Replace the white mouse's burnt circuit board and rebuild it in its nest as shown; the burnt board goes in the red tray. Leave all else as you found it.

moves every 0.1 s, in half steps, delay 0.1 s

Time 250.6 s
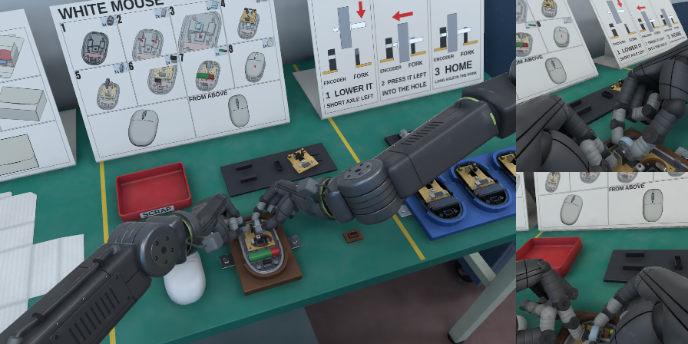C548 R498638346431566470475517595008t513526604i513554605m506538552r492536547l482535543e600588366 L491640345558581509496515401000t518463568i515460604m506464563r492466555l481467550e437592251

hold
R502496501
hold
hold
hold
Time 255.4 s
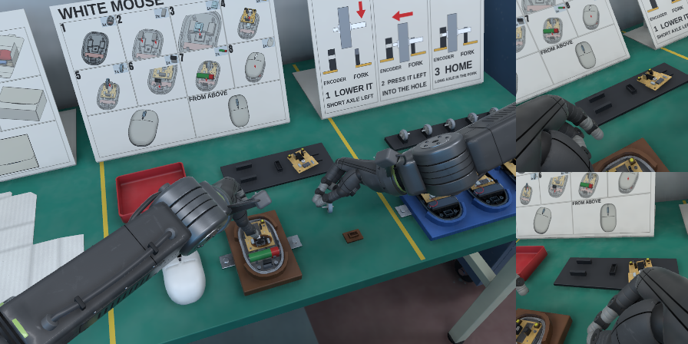C548 R523632353431566470475517595000t512536604i515543605m505538553r492535547l482535543e630583362 L494632345542590509525498403034t513492605i513427605m506464563r492466555l482468550e438582257

L505504496t500490500i500512500
L505504496496498502500t500492500i500510500
L504508498t500499499i500504499m500500499
L501510498499498502500t500500499i500501500
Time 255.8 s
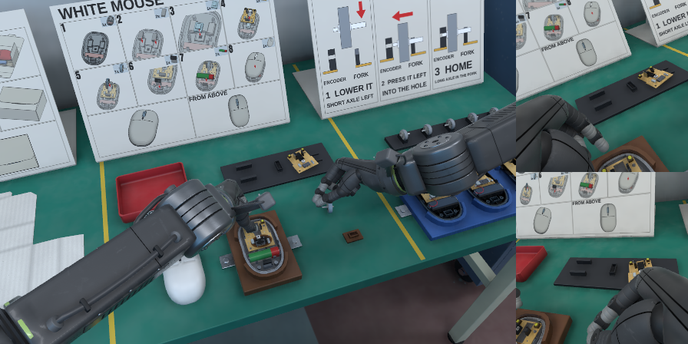C548 R523632353431566470475517595000t512536604i515543605m505538553r491536547l482535543e630583362 L494633345541591509527497404013t513479605i513442605m506464563r492466555l482468550e438583257

L500514500t500500499i500501500
L501514498t500495499i500505499r500500499
Lt501490498i501510497m500500497r500500497l501500498
L501504498t500499501i500500501m499500501r500500501l501500500
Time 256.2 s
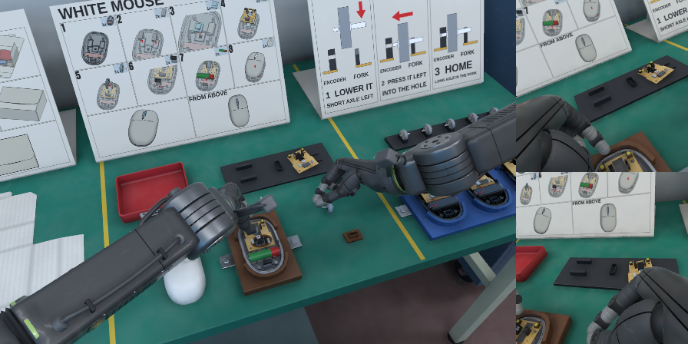C548 R523632353431566470475517595000t512536604i515543605m505538553r491536547l482535543e630583362 L494635345540591509528497404010t513477604i513445605m506464562r492466555l482468550e438584258

Lt500502501i500499501m499500501r500500501
Li499496502l500500501
hold
hold
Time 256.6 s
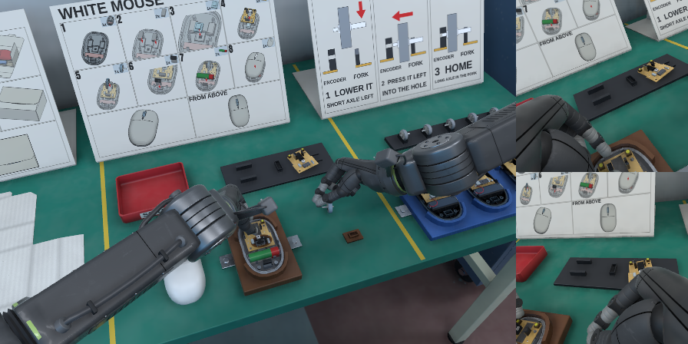C548 R523632353431566470475517595000t512536604i515543605m505538553r491536547l482535543e630583362 L494636345540591509528497404008t513476604i513446606m505464562r492466555l482468550e438584258

hold
hold
L499500497
hold
hold
L501498498
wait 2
L501500498
L502504501
L503506502
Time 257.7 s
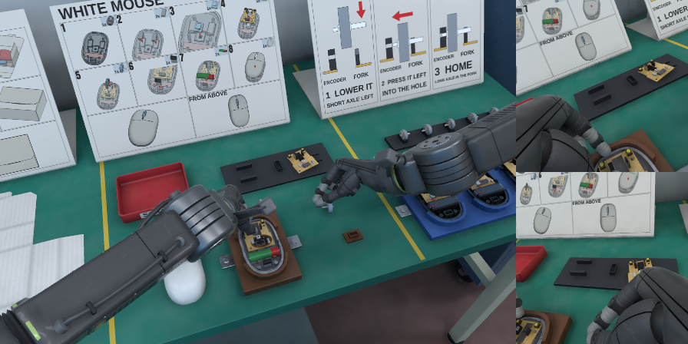C548 R523632353431566470475517595000t512536604i515543605m505538553r491536547l482535543e630583362 L494636345540591509528497404008t513476604i513446606m505464562r492466555l482468550e438584258

L501508503
L500510500
L498510499
L501508498
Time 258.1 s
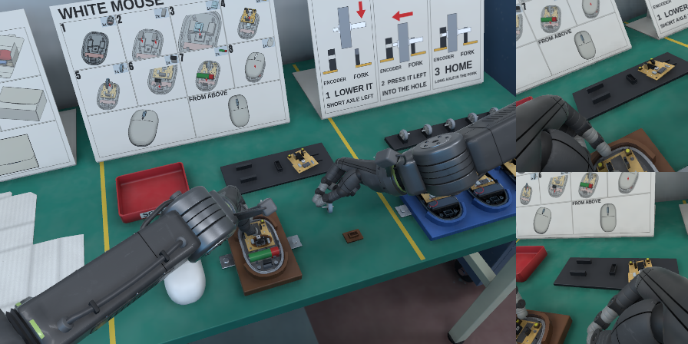C548 R523632353431566470475517595000t512536604i515543605m505538553r491536547l482535543e630583362 L494638345540591508528497404008t513476604i513446606m505464562r492466555l482468550e439585259

hold
hold
hold
Lt500499501i501504500
Lt500496501i501507500
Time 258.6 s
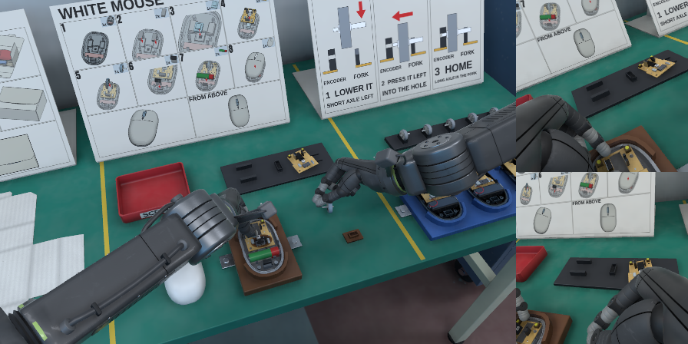C548 R523632353431566470475517595000t512536604i515543605m505538553r491536547l482535543e630583362 L494639345540591509528497404008t513476604i513446606m505464562r492466555l482468550e439585259

Lt500496500i501507499
Lt500494500i501507500
Lt500494500i501506500
Lt500498499i500503499
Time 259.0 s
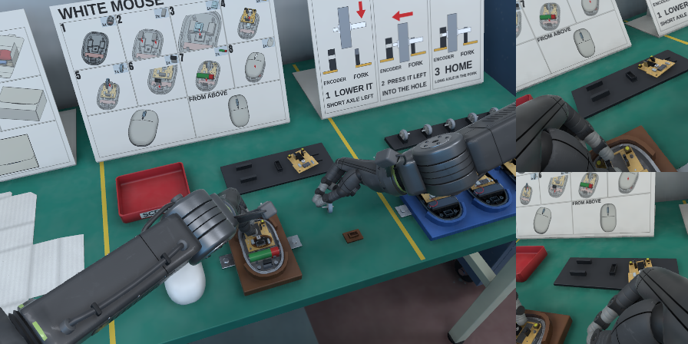C548 R523632353431566470475517595000t512536604i515543605m505538553r491536547l482535543e630583362 L494639345540591509528497404002t513472605i514452606m505464562r492466555l482468550e439585259

Lt500494498i500507497m500500499r500500499
Lt501489496i501511495m501500497r500500497l500500498
Lt501488496i502512495l501500498
Lt502486495i502512495m500500497l501500498
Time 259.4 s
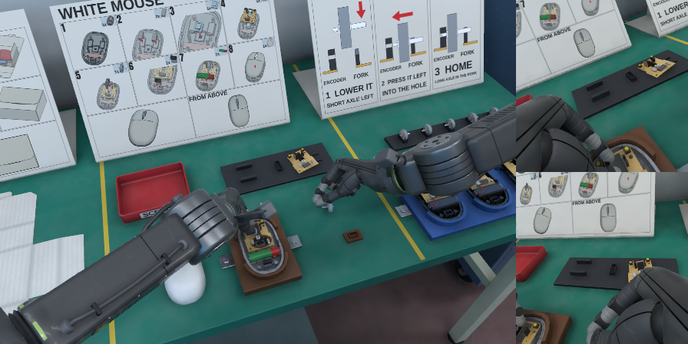C548 R523632353431566470475517595000t512536604i515543605m505538553r491536547l482535543e630583362 L494639345540591509528497404000t512471605i514454605m505464561r492466554l482468549e439585259

Lt502489496i502510496m500500497r500500498l501500498
Lt501490497i502508497r500500498
Li501506498m500500497r500500498l500500498
Lt499505501i499495502m500500505r500500504l500500503
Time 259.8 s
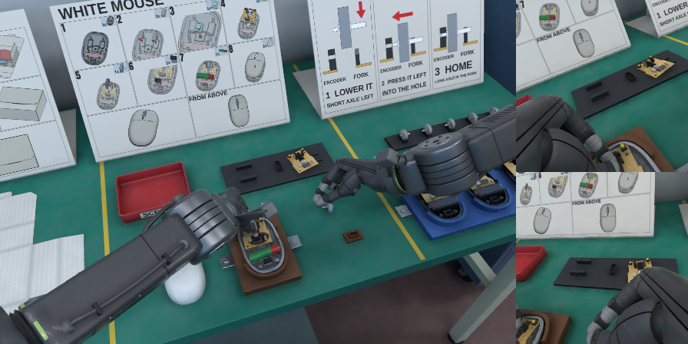C548 R524632353431566470475517595000t512536604i515543605m505538553r491536547l482535543e630583362 L495639345540591509528497404000t514466603i515460603m505463557r492466551l483468547e439585259

Lt499502501i499496502
Lt500497499i500501499m500500504r500499503
Lt500491497i501507497m500500498r500499498l500499499
Lt500489496i501509496l500500498
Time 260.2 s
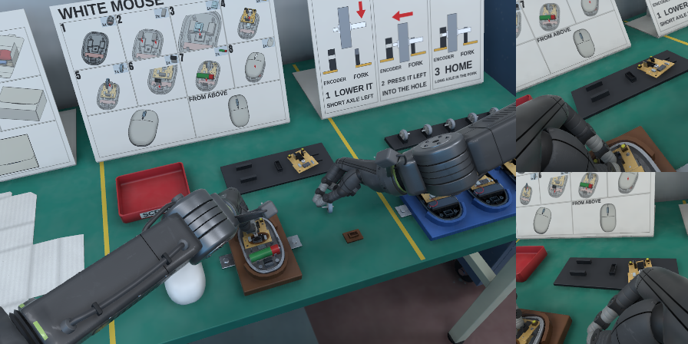C548 R523632353431566470475517595000t512536604i515543605m505538553r491536547l482535543e630583362 L494639345540591509528497404000t513468604i515459605m505464561r492466555l483468549e439585259

Li501507497m500500497
Lt501491497m500500497r500500498l501500498
Lt500504501i499496502m500500504r500500503l500500502
Lt500502501r500501503
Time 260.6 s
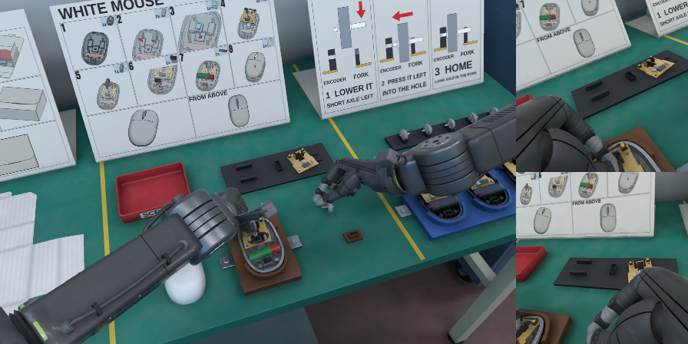C548 R523632353431566470475517595000t512536604i515543605m505538553r491536547l482535543e630583362 L494639345540591509528497404000t513466603i515461603m505464558r492466552l482467547e439585259

Lt500503501i499494502
L499498497t500505501i499491501r500500501l500500501
L499496497t500508500i499488500
L499494497i498487500
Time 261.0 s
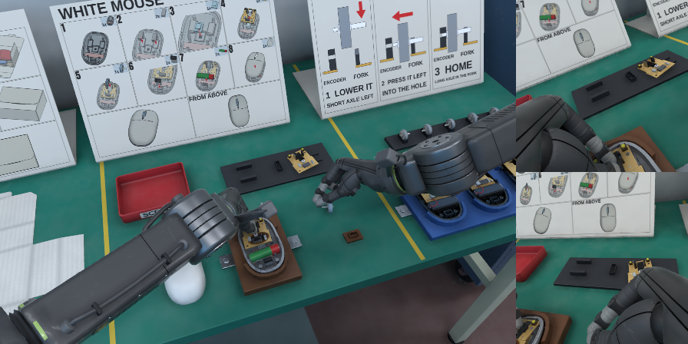C548 R523632353431566470475517595000t512536604i515543605m505538553r491536547l482535543e630583362 L494639345540591509528497404000t513468604i514457605m505464562r492467555l482467550e439585259

L499494497504498501500t499508500i498489500
L501494498511496502500i499496500
L502496497514494505500t500501500
L502496497514494505500i500501500
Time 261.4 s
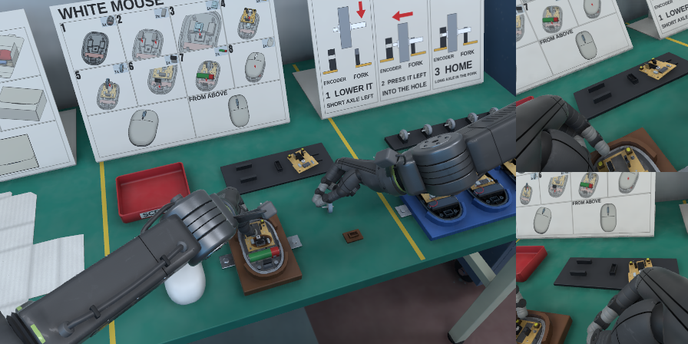C548 R523632353431566470475517595000t512536604i515543605m505538553r491536547l482535543e630583362 L494638345540591511529499404010t512477604i512444605m505464562r492466555l482467550e438586258

hold
hold
hold
hold
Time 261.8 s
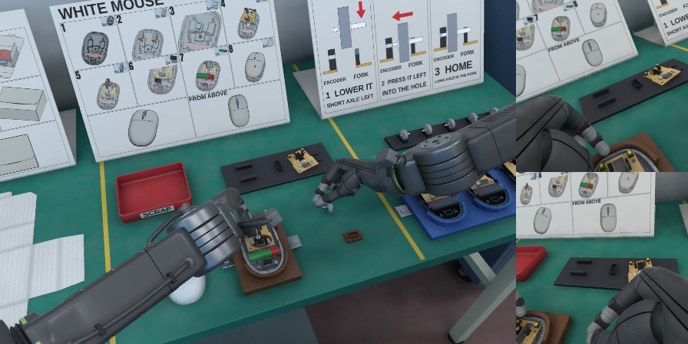C548 R523632353431566470475517595000t512536604i515543605m505538553r491536547l482535543e630583362 L494637345537591517531505405009t513477604i513445605m505464562r492466555l482467550e438587257

L504498498500500507500t500497500i500503500
L504498498497500515500m500500499
L506496499495500521500t500499500i500501500m499500500e507484529
L506496499494500523500t500499500i500501500
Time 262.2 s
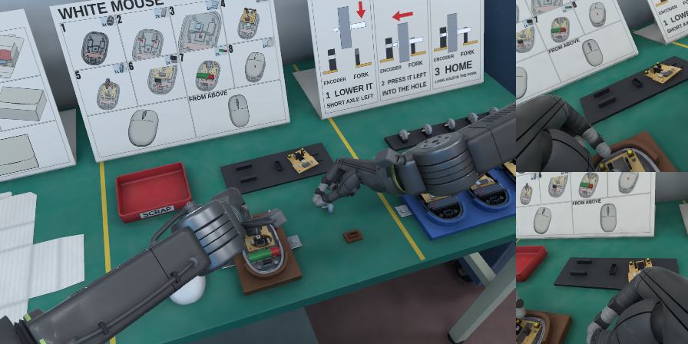C548 R523632353431566470475517595000t512536604i515543605m505538553r491536547l482535543e630583362 L494637345533593517531506405006t513474604i513447605m505464562r492466555l482467550e438587258

L507496497496500524500t500495499i501506499m500500499r500500499l500500499
L507498497495500521500t500501500i500501500m501500500r499500500l500499500
L504498498497498515500t500496499i500504499m500500499
Lt500501501i500498501m500500501r500500501l500500501
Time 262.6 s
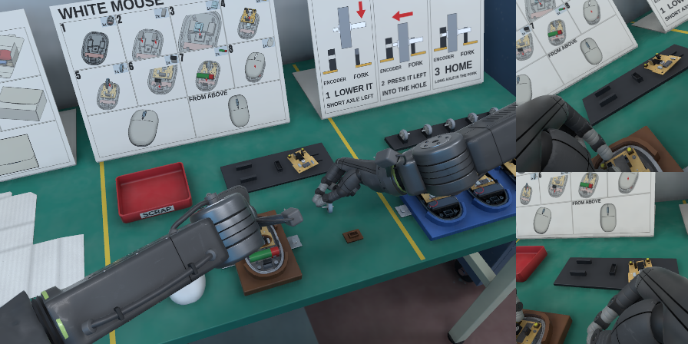C548 R523632353431566470475517595000t512536604i515543605m505538553r491536547l482535543e630583362 L495637345521597514531507405003t513473604i513450605m506464562r492466555l482467549e440584262

Lt500498500i500502500
Lt500502501i500497501
hold
Lt500503500i500496500
L501498498497500501500t500502500
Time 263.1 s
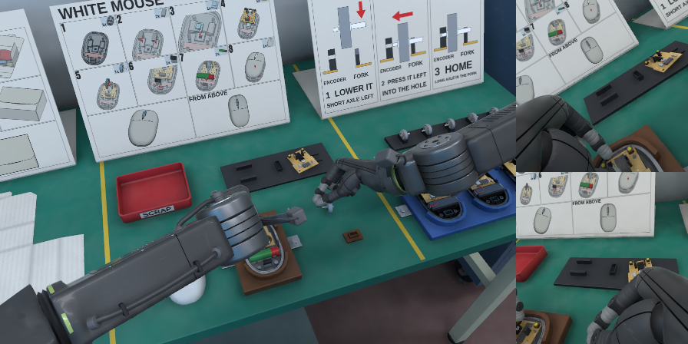C548 R523632353431566470475517595000t512536604i515543605m505538553r491536547l482535543e630583362 L495637345519597513531507405004t513473604i513449605m505464563r492466556l482467550e440584264

L499500497494500498500
L498500499491500499500i499499500
L498500499489502498500
L500502500
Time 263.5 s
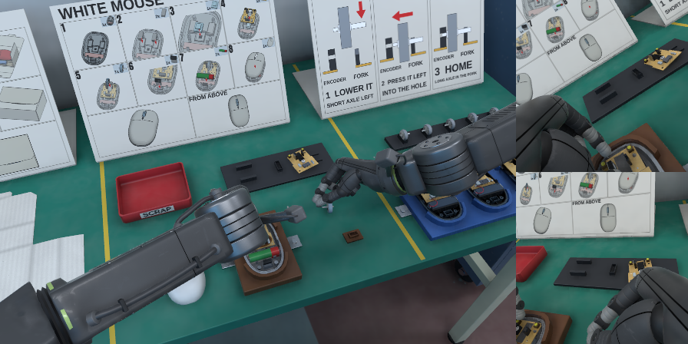C548 R523632353431566470475517595000t512536604i515543605m505538553r491536547l482535543e630583362 L494637345519598511531504405006t513474604i513447605m505464563r492466556l482467550e440584264

L501504498
hold
L499504497
L499504497
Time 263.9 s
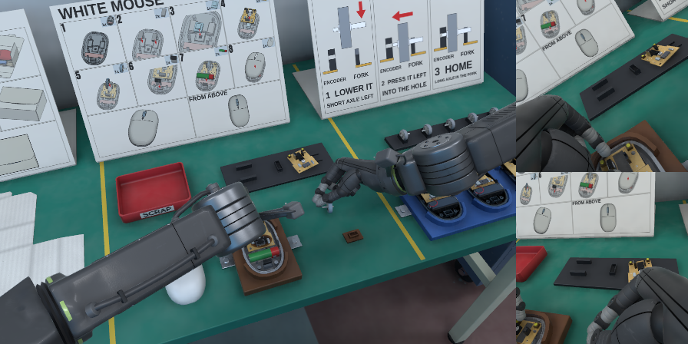C548 R523632353431566470475517595000t512536604i515543605m505538553r491536547l482535543e630583362 L494638345520598507530501405007t513475604i513447605m505464563r492466556l482467550e441583265

L499506497
L501506498
hold
L501498498
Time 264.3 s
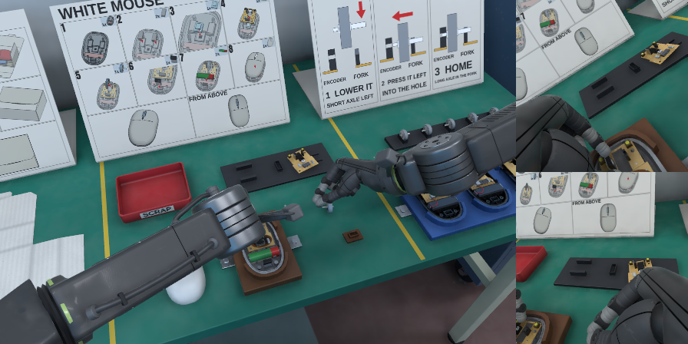C548 R523632353431566470475517595000t512536604i515543605m505538553r491536547l482535543e630583362 L494639345520598507530501405007t513475604i513447605m505464563r492466556l482467550e440584265

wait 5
Lt500499500i500501500
Lt500497499i500502499
Lt500499500i500500501
Lt500498500i500501500
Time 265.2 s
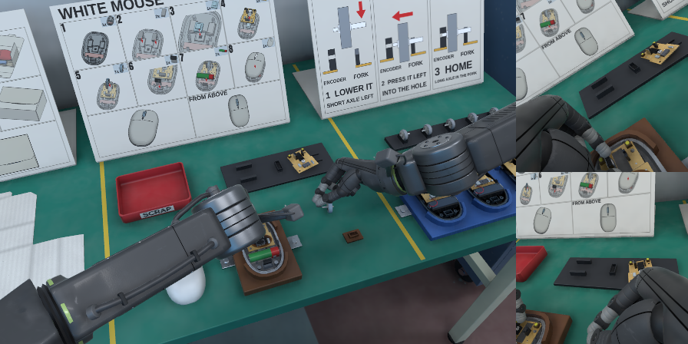C548 R523632353431566470475517595000t512536604i515543605m505538553r491536547l482535543e630583362 L494639345520598507530501405005t513473604i513447605m505464563r492466556l482467550e440584265

Lt500495499i501506499m500500498r500500498l500500498
Lt500500501i500501500m500499500r499500500l501500500
Lr500500501
L502500501t500503501m500500501r500500501l500500501
Lt500501500
